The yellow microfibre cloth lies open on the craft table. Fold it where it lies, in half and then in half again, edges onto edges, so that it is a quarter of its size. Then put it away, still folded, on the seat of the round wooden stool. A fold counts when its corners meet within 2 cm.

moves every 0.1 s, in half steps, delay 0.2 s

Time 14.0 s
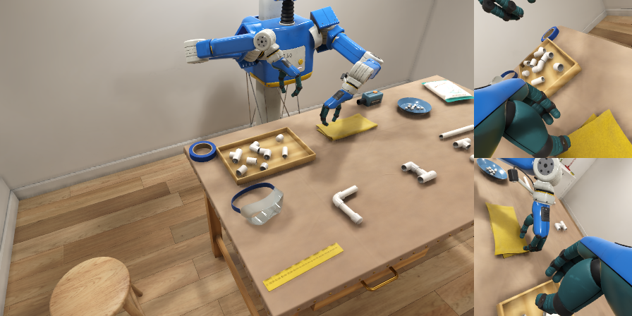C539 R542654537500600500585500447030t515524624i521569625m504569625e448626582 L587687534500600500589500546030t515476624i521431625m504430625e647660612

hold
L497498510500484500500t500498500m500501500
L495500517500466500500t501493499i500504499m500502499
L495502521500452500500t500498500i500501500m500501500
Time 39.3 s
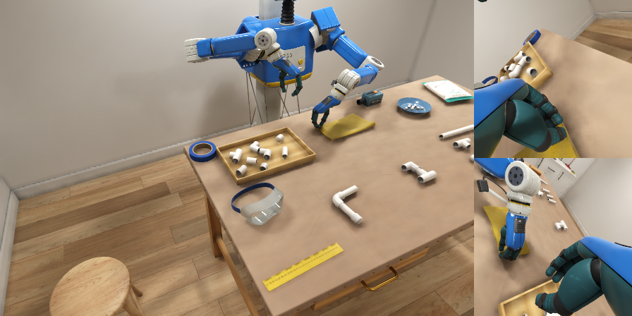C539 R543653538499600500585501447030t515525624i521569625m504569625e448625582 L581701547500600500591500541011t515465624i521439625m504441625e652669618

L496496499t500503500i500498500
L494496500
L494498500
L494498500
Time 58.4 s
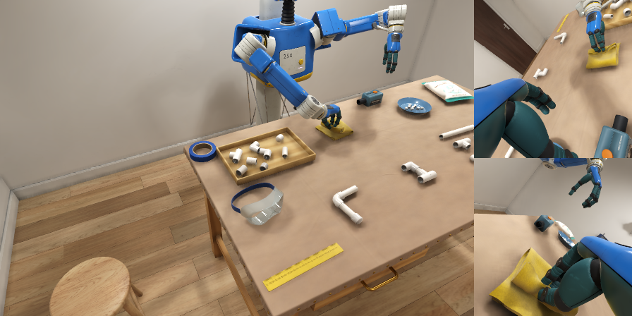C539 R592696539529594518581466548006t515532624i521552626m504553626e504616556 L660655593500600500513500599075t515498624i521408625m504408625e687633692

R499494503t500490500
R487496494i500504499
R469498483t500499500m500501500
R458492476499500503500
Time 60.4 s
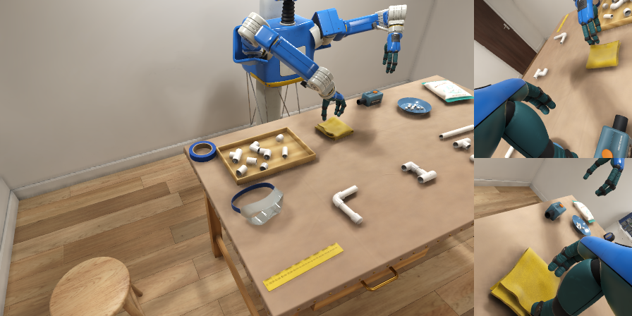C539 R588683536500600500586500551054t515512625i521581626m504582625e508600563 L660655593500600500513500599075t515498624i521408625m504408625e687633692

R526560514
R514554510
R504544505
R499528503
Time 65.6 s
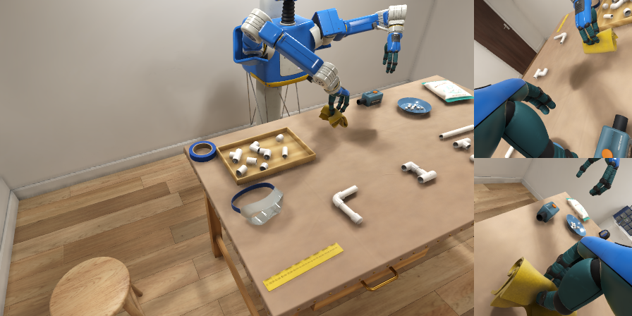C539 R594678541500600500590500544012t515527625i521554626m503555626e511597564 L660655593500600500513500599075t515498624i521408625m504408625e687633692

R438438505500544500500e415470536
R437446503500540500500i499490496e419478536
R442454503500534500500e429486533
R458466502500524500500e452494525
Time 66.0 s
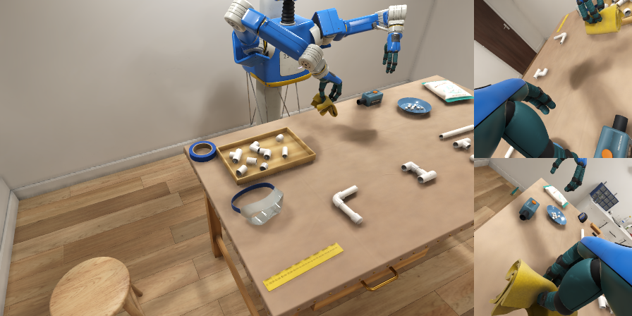C539 R583665542500600500599500515012t513527625i522553625m504555627e495588572 L660655593500600500513500599075t515498624i521408625m504408625e687633692

Rt503517496m500492496e479498512
R494496502501504502500
R501498502
hold
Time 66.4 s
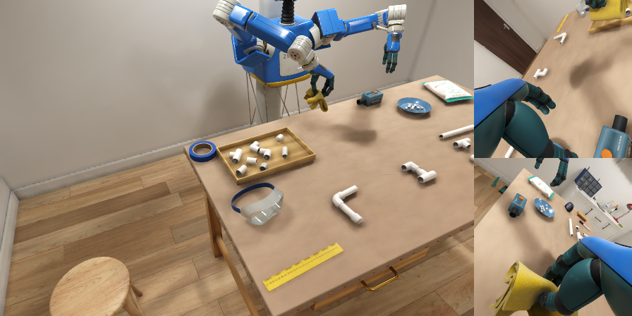C539 R576660542500600500600500501011t512527624i522553625m504555627e484586578 L660655594500600500513500599075t515498624i521408625m504408625e687633692

R498496501
hold
hold
hold
hold
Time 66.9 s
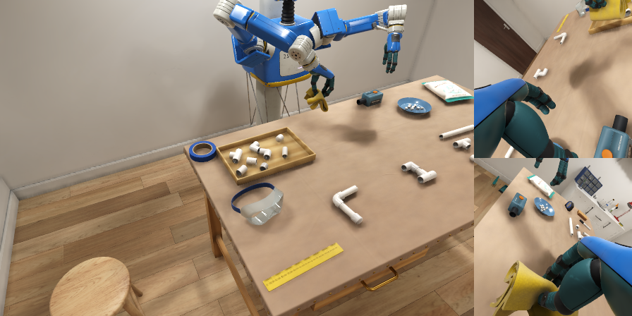C539 R576660542500600501600500500011t512527625i522553625m504555627e484586578 L660655593500600500513500599075t515498624i521408625m504408625e687633692

hold
B500499500
B500496500
B500490500
B501485500
B501480500
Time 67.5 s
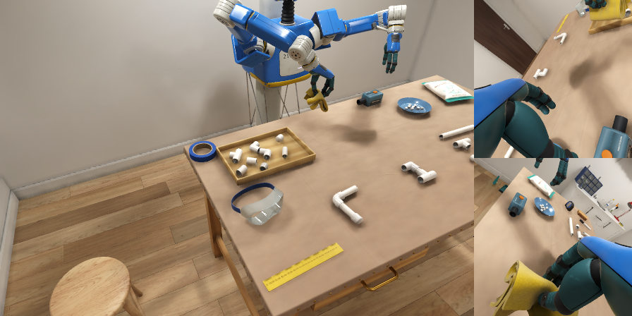C539 R575660542499600501600501500011t512527625i522553625m504555627e484586578 L660655593500600500513500599075t515498624i521408625m504408625e686633692

B501475500
B501470500
B501466500
B501462500
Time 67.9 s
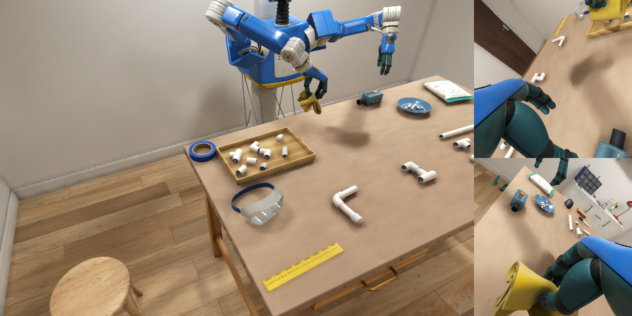C539 R567660538499600501600501500011t512527625i522553625m504555627e476586574 L651655589500600500513500599075t515498624i521408625m504408625e679633688

B501458500
B501453500
B501450500
B502446500
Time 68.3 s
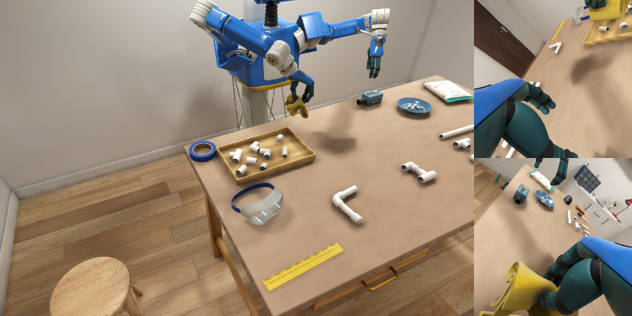C539 R552660530499600501600501500011t512527625i522553625m504555627e461586566 L636655581500600500513500599075t515498624i521408625m504408625e665633680

B502442500
B502439500
B502437500
B502433500
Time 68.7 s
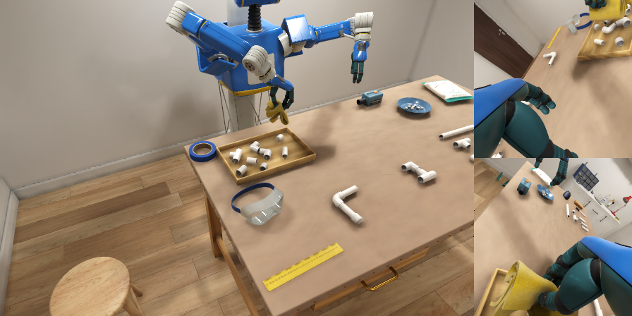C539 R530660519500600501600500500011t512527625i522553625m504555627e441586556 L614655570500600500513500599075t515498624i521408625m504408625e644633670

B502432500
B502430500
B502427500
B502427500
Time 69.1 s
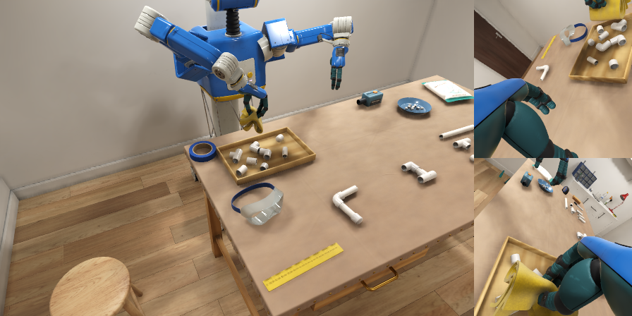C539 R504660506500600501600500500011t512527625i522553625m504555627e416586543 L589655557500600500513500599075t515498624i521408625m504408625e619633657

B502425500
B502424501
B502424501
B502424500
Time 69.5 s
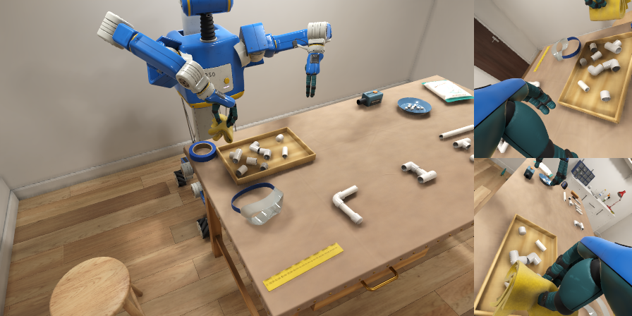C539 R472660490500600501600500501011t512527625i522553625m504555627e380586525 L556655541500600500513500599075t515498624i521408625m504408625e583633640

B502424500
B503425500
B502426500
B502428500
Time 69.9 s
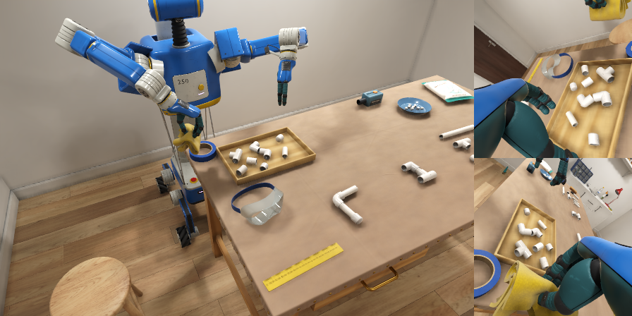C539 R447660477500600501600500501011t512527625i522553625m504555627e358586514 L531655528500600500513500599075t515498624i521408625m504408625e561633629

B502430500
B502431500
B502433500
B502435500
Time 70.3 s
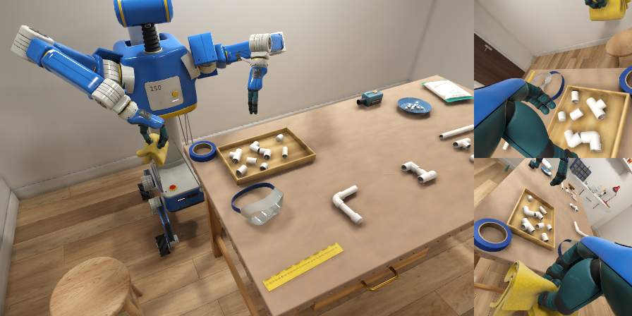C539 R416660461500600501600500501011t512527625i522553625m504555627e324586497 L500655512500600500513500599075t515498624i521408625m504408625e527633611

B502439500
B502441500
B501445500
B501449500
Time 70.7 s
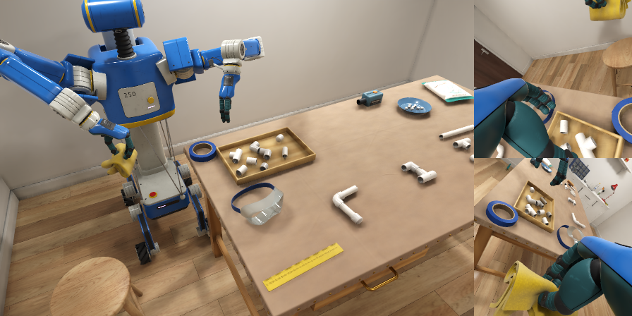C539 R391660449500600501600500501011t512527625i522553625m504555627e300586484 L475655500500600500513500599075t515498624i521408625m504408625e503633599

B501452500
B502456500
B501461500
B501465500
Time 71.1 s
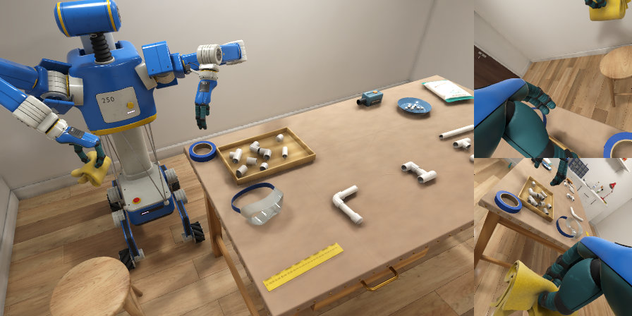C539 R375660440500600501600500501011t512527625i522553625m504555627e285586477 L459655492500600500513500599075t515498624i521408625m504408625e488633592

B501469500
B501475500
B500479500
B500484500
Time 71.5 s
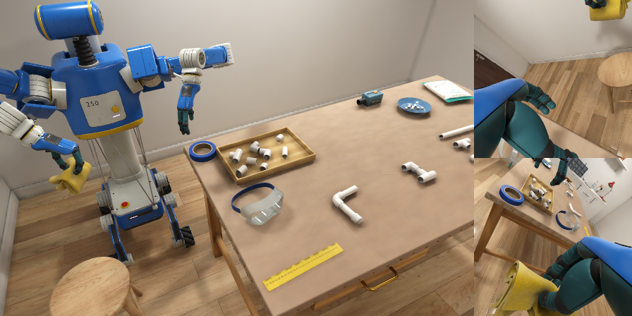C539 R360660433500600501600500501011t512527625i522553625m504555627e269586469 L444655484500600501513499599075t515498624i521408625m504408625e472633583

B500489500
B501494500
hold
hold
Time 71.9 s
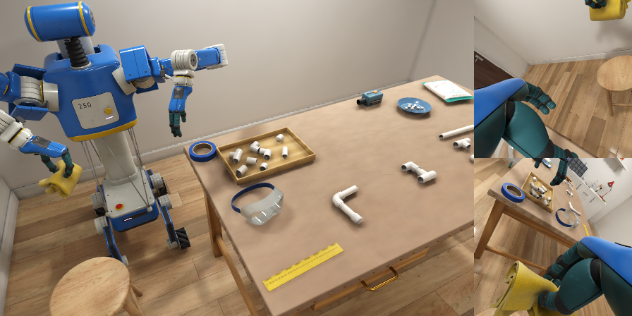C539 R356660431500600501600500501011t512527625i522553625m504555627e265586467 L440655482500600500513500599075t515498624i521408625m504408625e468633581

hold
hold
hold
hold
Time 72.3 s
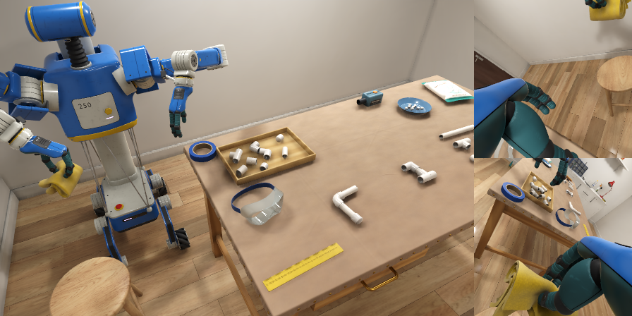C539 R356660431500600501600500501011t512527625i522553625m504555627e265586466 L441655482500600500513500599075t515498624i521408625m504408625e467633581

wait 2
R498524494501500502500e503518484
R495552487499500504500e509528471
R495580479500500506500
R496592476498500507500
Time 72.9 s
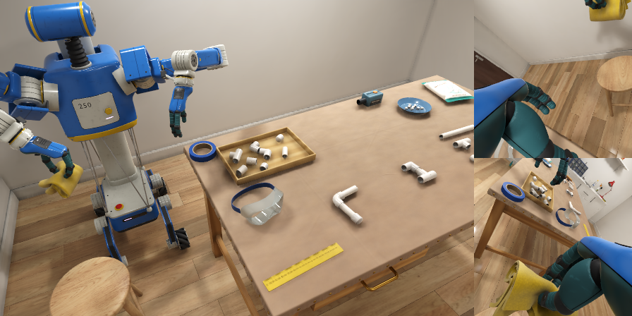C539 R356662431499600501600501501011t512527625i522553625m504555627e265587465 L441655482500600500513500599075t515498624i521408625m504408625e467633581

R493598475499500509500
R493598475499500509500i498490497
R496598476498500507500
R495598474498502507500m501492497
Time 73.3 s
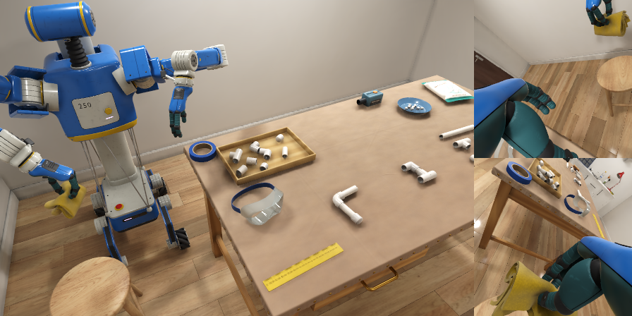C539 R355681425493600501600507501011t512527625i522552625m504554626e270594458 L441655482500600500513500599075t515498624i521408625m504408625e467633581

R495598474499500509500t504518496i500490496
R493598475499500509500i500490496m501492497
R495600474499500509500t504519495m500492496
R495600474498500507500m500491496
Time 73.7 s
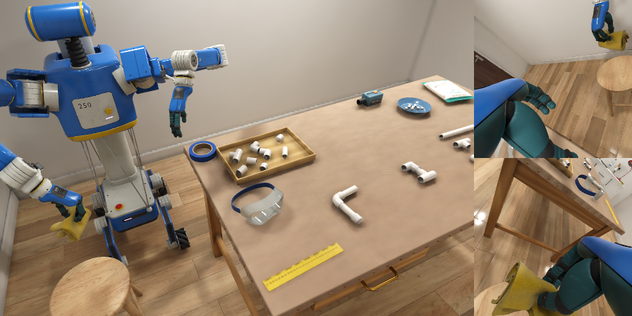C539 R354702420487599501599513501011t512526625i521551626m504554627e278604450 L441655482500600500513500599075t515498624i521408625m504408625e467633581

R495600474498500507500
R495598474499500509500
R493600475499500509500
R493598475498500507500i499490496
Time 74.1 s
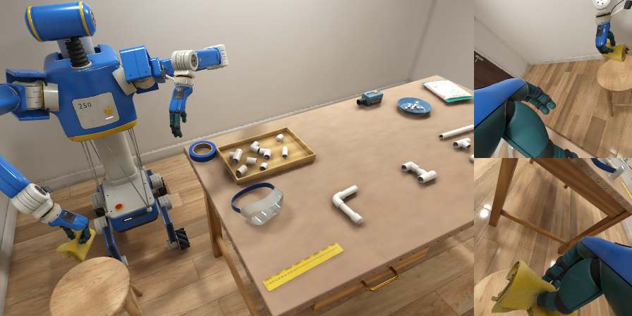C539 R353723414481598500598519501011t513526625i522551626m503553626e286618444 L441655482500600500513500599075t515498624i521408625m504408625e467632581

R496596476498502507500
R496594476498502507500t503520495
R495588479498500507500
R495576480498500507500
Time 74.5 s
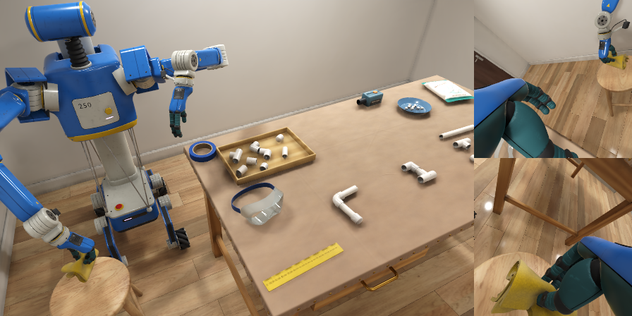C539 R352745408475597500597525501011t513526625i522550625m503552626e294635441 L441655482500600500513500599075t515498624i521408625m504408625e467632581

R497564484498500507500
R497552486
R497528492
hold
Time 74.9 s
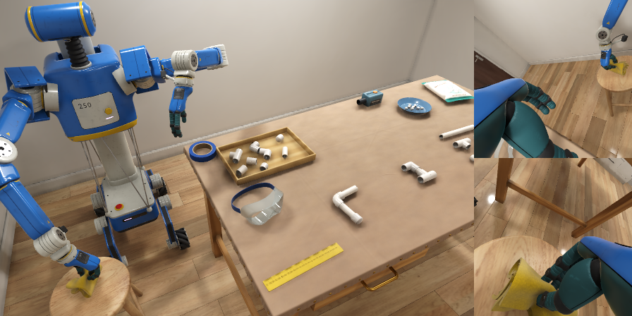C539 R351762404470595500595530501010t513525625i522550625m503552626e300652442 L441655482500600500513500599075t515498624i521408625m504408625e467632581

R498496501
hold
R498498501
hold
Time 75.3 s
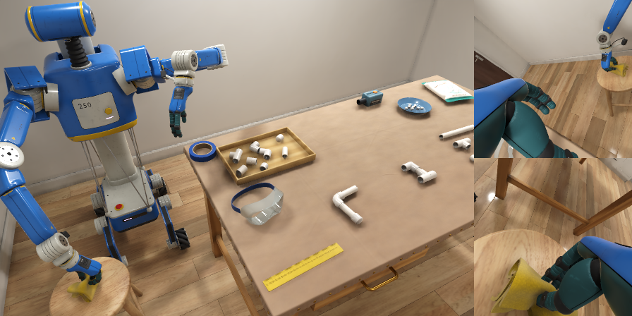C539 R351766403470595500595530501010t513525625i522550625m503552626e302656443 L441655482500600500513500599075t515498624i521408625m504408625e467632581

hold
R498496501501500502500
R494508500
R480530496
R461546497
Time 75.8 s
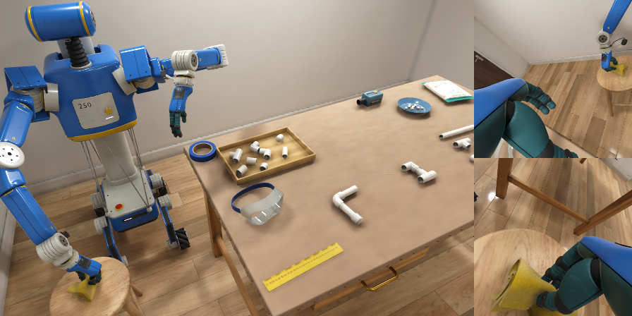C539 R351767403469595500595531501010t513525625i522550625m503552626e302657443 L441655482500600500513500599075t515498624i521408625m504408625e467632581

R442546497
R442534499499500492500
R458520500499500479500
R479508501500500470500
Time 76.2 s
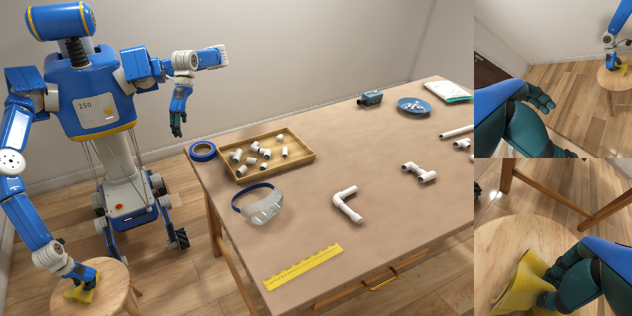C539 R341776402471596500596529501010t513525625i522550625m504552626e296665444 L441655482500600500513500599075t515498624i521408625m504408625e467632581

R490506501500500468500
R496506501500500470500
R503506501500500475500
R510506503500500481500
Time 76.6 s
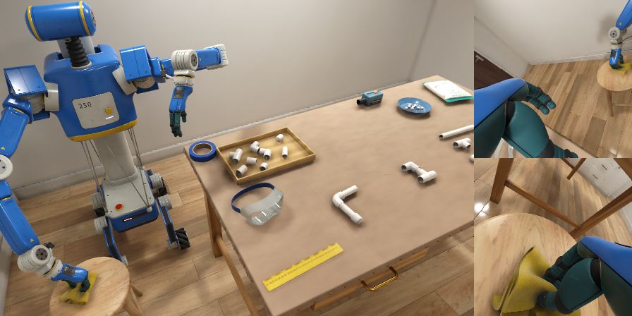C539 R340777402489599500599511501010t513526625i522550625m503552626e286670445 L441655482500600500513500599075t515498624i521408625m504408625e467632581

R520506504
R523506505
R517506505
hold
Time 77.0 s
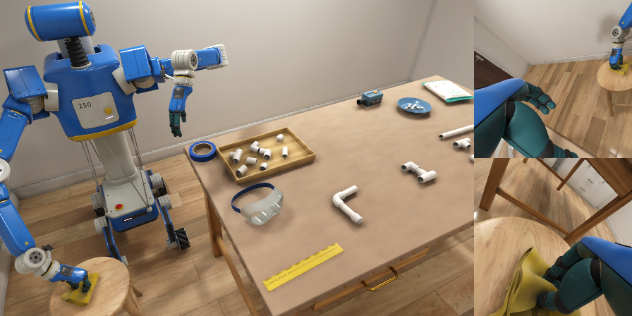C539 R342777402499600499600501501010t513526625i522550625m503552626e282674448 L440655482500600500513500599075t515498624i521408625m504408625e467633581

hold
R502492506510500505500
R500480506522500514500
R498476507527502518500
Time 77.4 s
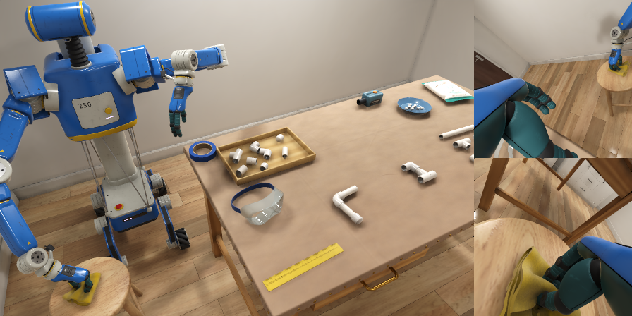C539 R343777402499600500600501500010t513526625i522550625m503552626e283675448 L440655482500600500513500599075t515498624i521408625m504408625e467633581

R498476507526504521500
R495480510526504521500
R496482512526504521500
R495484510523504517500
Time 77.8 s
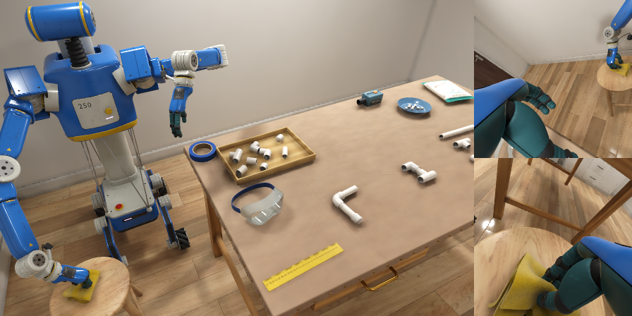C539 R342773404486597518599514500010t513526625i522550625m503552626e291672446 L441655482500600500513500599075t515498624i521408625m504408625e467633581

R497486510517504513500
R496492508511502507500
R498494505
R499496504501500502500
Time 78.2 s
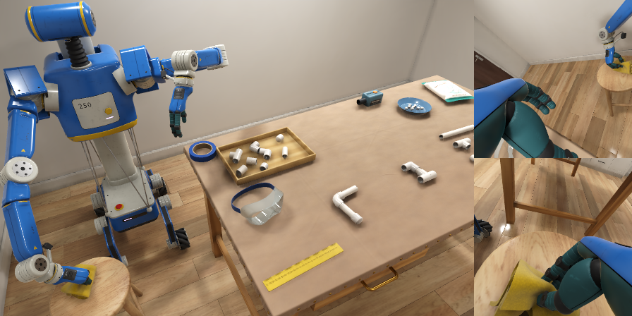C539 R341770406476591533597525500010t513526625i522550625m504552626e302677450 L441655482500600500513500599075t515498624i521408625m504408625e467633581

hold
hold
R497498503
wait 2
R498496505
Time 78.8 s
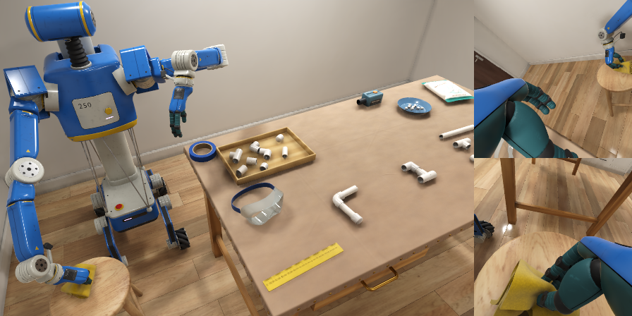C539 R341770406475591534597526501010t513526625i522550625m504552626e305679452 L441655482500600500513500599075t515498624i521408625m504408625e467632581

hold
hold
hold
hold
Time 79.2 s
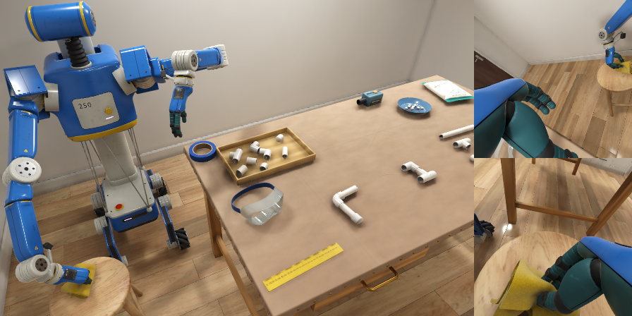C539 R341770406475591534597526501010t513526625i522550625m504552626e304678451 L441655482500600500513500599075t515498624i521408625m504408625e467632581

hold
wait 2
R497498503499500485500
R496498506497500473500
R495496504496500465500
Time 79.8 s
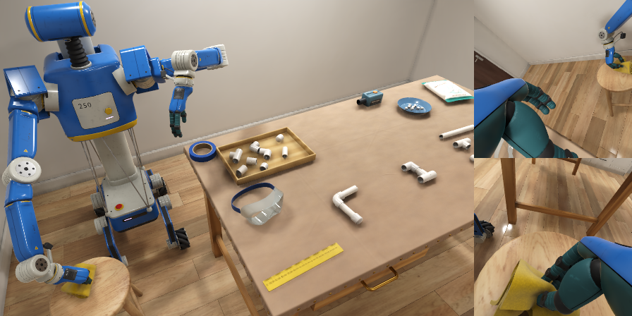C539 R341770406475591534597526501010t513526625i522550625m504552626e304678451 L441655482500600500513500599075t515498624i521408625m504408625e467632581

R499496503496500463500
R508500504494500464500
R518500504491500467500t503520495
R526500502489502474500
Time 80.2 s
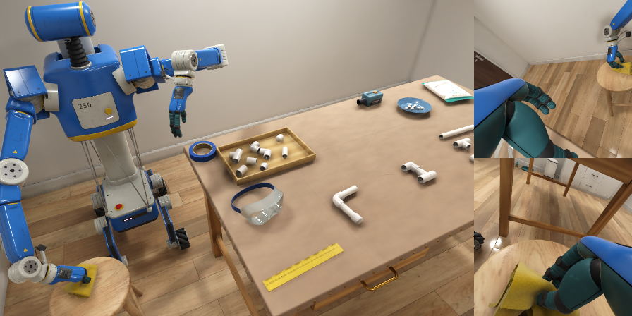C539 R342771407496595532600504501010t513526625i523550626m503552626e294678449 L440655482500600500513500599075t515498624i521408625m504408625e467632581

R526500502491502480500
R518500502
R505500502498500494500i497489496
hold
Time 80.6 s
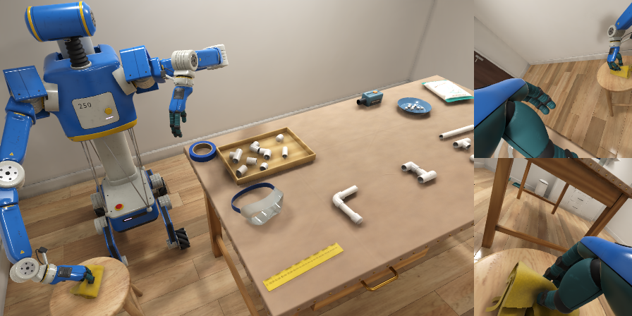C539 R347772406515596525599485500009t514527625i523551626m503553627e291681451 L440655482500600500513500599075t515498624i521408625m504408625e467632581

R499496503m501491496
Rt503519495
Ri499489496
Rt503520495
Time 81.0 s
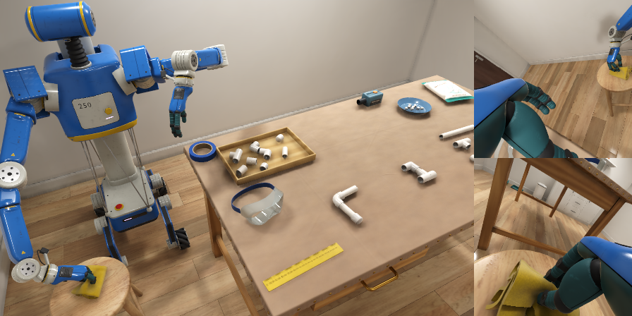C539 R348772406517596524598483501009t513528625i521551626m503553627e291682451 L441655482500600500513500599075t515498624i521408625m504408625e467632581

hold
R500496500i500489496m501491496
hold
Ri500488496
hold
Rm501490495
